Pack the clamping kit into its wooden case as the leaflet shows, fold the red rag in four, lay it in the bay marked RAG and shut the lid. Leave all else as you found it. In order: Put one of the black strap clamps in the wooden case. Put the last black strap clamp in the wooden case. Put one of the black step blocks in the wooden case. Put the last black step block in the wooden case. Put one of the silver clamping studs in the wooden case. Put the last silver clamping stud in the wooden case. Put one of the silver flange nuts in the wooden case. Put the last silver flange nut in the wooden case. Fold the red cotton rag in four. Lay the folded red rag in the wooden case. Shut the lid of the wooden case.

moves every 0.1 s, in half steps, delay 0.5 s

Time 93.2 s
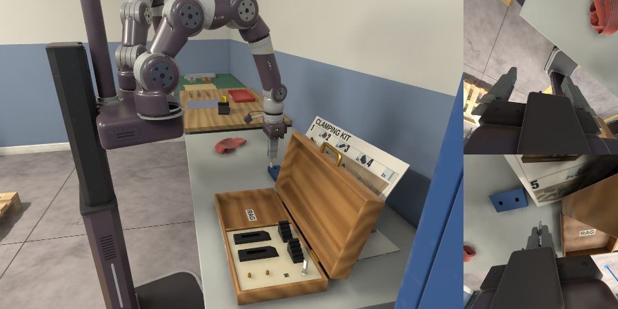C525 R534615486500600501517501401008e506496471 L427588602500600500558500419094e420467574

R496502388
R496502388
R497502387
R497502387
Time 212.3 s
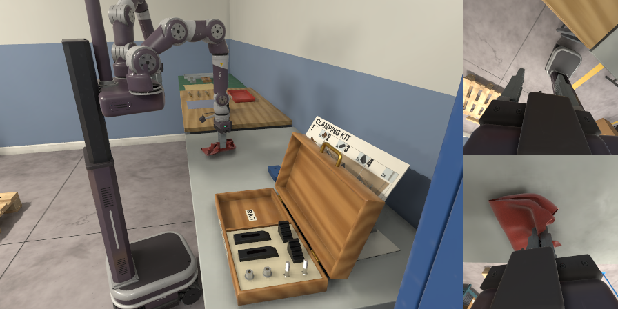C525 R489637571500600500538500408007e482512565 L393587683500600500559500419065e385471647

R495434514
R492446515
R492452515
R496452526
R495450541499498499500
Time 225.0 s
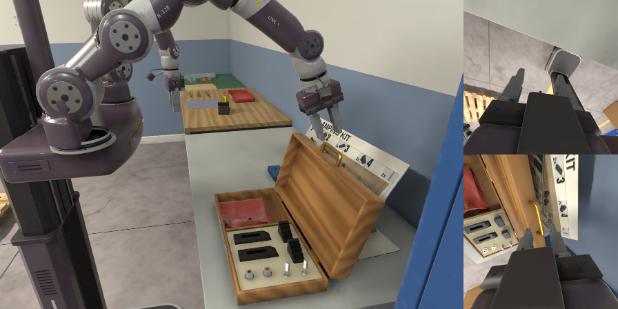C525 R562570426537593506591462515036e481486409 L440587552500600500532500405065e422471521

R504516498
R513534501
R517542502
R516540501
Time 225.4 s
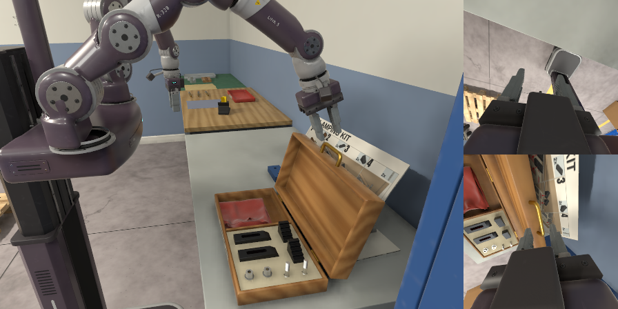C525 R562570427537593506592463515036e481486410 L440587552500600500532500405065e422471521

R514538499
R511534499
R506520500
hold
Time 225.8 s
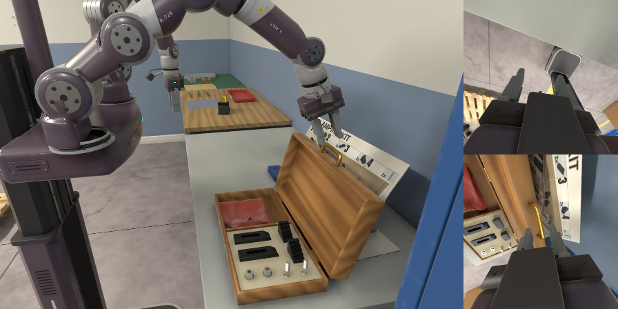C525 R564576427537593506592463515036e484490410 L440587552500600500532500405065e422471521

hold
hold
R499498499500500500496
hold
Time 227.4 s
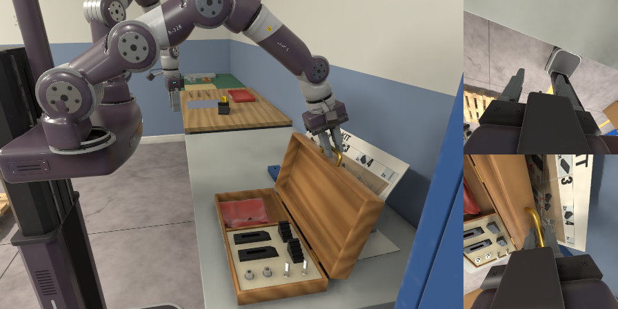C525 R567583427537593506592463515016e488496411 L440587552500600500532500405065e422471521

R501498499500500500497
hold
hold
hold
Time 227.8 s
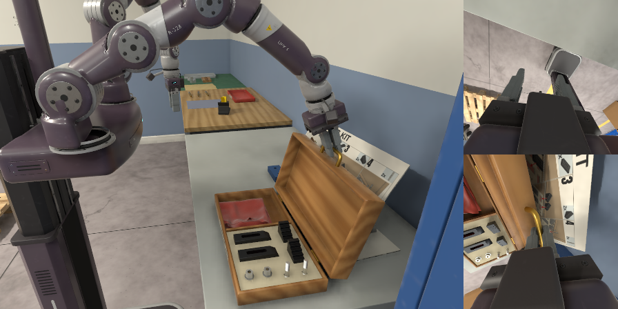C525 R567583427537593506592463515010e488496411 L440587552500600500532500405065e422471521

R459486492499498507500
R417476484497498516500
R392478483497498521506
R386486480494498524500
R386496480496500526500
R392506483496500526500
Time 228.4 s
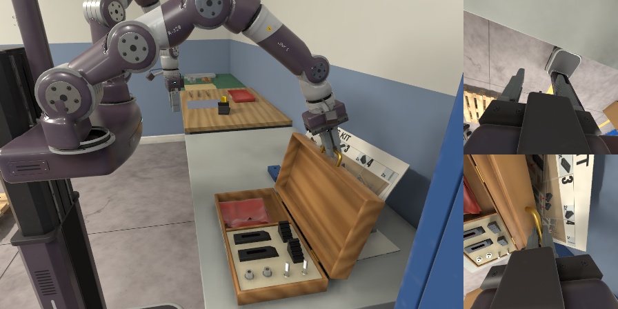C525 R567583427536593506592463514010e487494410 L440587552500600500532500405065e422471521

R393516484496500526500
R393526484497500524500
R397536485497500521500
R397544485498502520500
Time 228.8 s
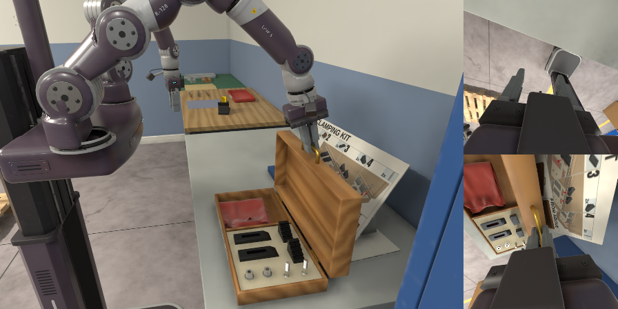C525 R542579423521598504596479516010e478482409 L440587552500600500532500405065e422471521

R406552488
R413558489
R420566490
R426572490
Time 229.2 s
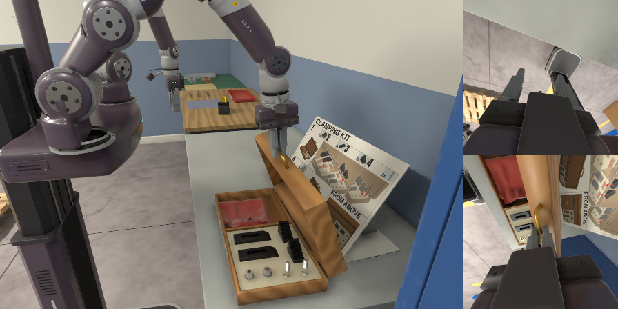C525 R524584420507600501598493517010e473477408 L440587552500600500532500405065e422471521

R434578492
R442582493500502503500
R450588493
R457588494
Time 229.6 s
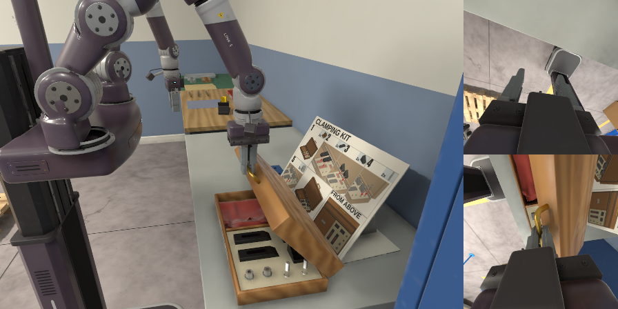C525 R505595417501600500599499517010e473479409 L440587552500600500532500405065e422471521

R469578496
R477562498
R483550498
R487540499
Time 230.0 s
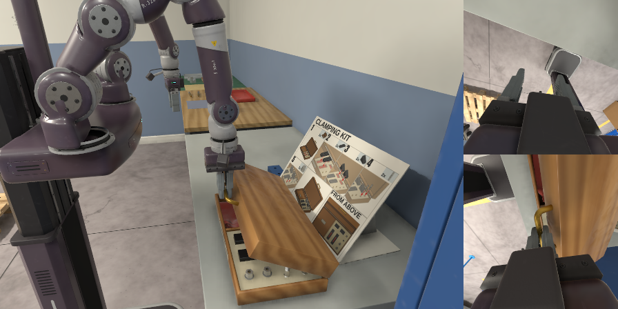C525 R492612415500600500599500517010e481490411 L440587552500600500532500405065e422471521

R490522499
Re520508507
hold
hold
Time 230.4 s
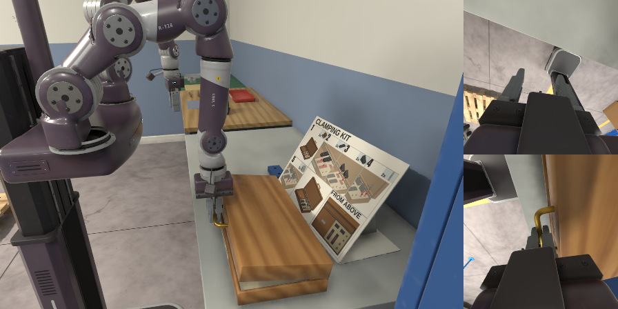C525 R487628414500600500599500517010e487504414 L440587552500600500532500405065e422471521

R492494500500502500514
R490488499500502500509
R492468500
R497448500
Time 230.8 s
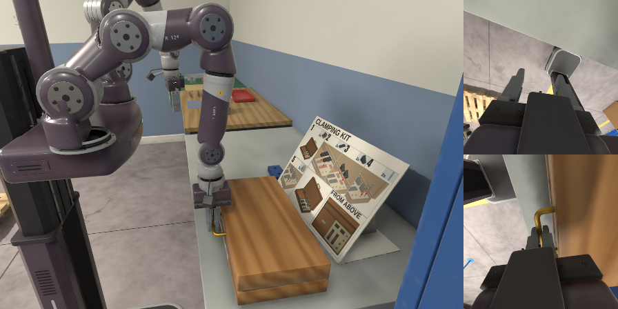C525 R486633414500600500599500517010e488507414 L440587552500600500532500405065e422471521

R500438500
R500442497
R500462497
hold
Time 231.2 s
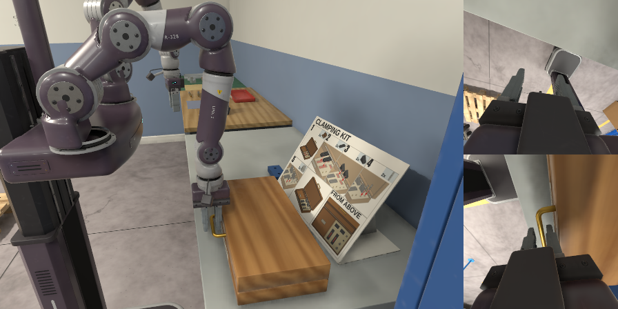C525 R485631414500600500599500516019e487504414 L440587552500600500532500405065e422471521

hold
hold
hold
R494460497500500500540
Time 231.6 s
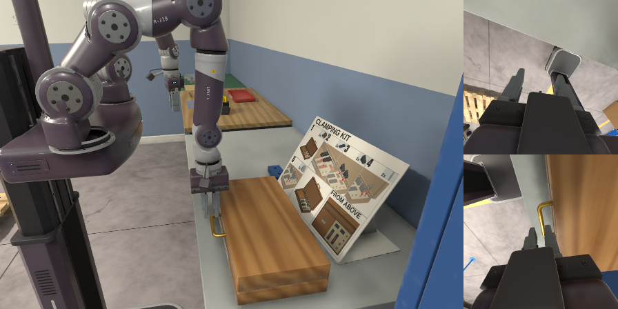C525 R485619414501600500599499516019e481493412 L440587552500600500532500405065e422471521

R489422498500500500540e440430486 Le501500501
R484404497500500500536e421416480
R481406497e421424480
R484406497e421428480
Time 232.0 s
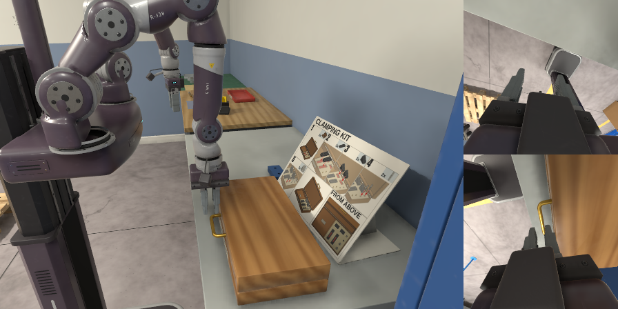C525 R485619414500600500599500516019e481493412 L440587553500600500532500405065e422471521

R489414498
R491446498
hold
hold
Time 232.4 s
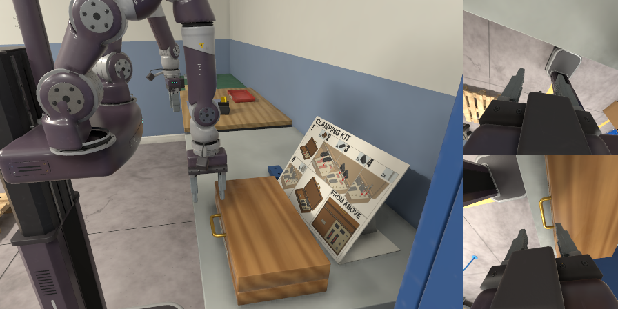C525 R483604414501600500599499516070e467477409 L440587552500600500532500405065e422471521

hold
hold
hold
R500498497
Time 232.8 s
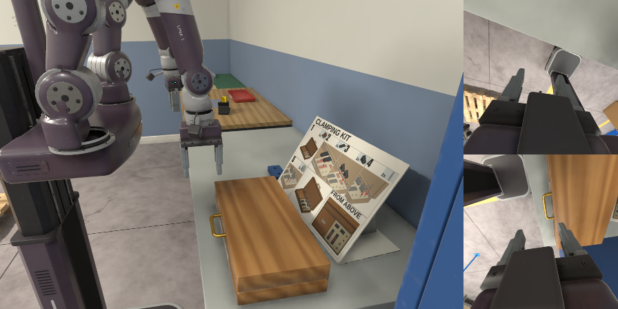C525 R480590413501600500599499516070e456469406 L440587552500600500532500405065e422471521

hold
hold
hold
hold
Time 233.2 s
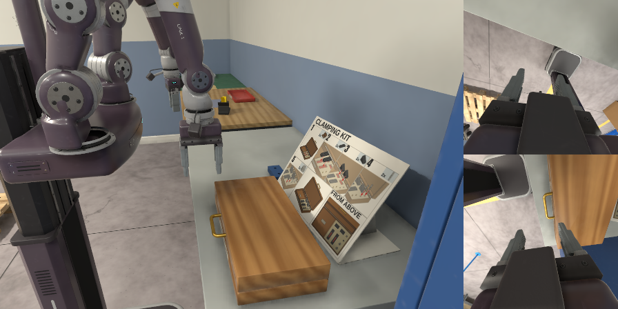C525 R480590413500600500599500516070e457469406 L440587552500600500532500405065e422471521

hold
hold
hold
hold
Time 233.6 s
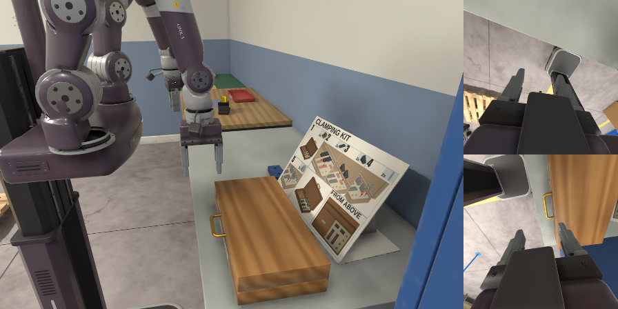C525 R481590413500600500599500516070e457469406 L440587552500600500532500405065e422471521

hold
hold
hold
hold
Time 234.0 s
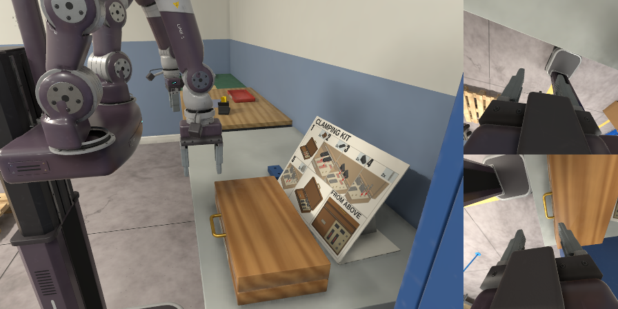C525 R481590413500600500599500516070e457469406 L440587552500600500532500405065e422471521

done
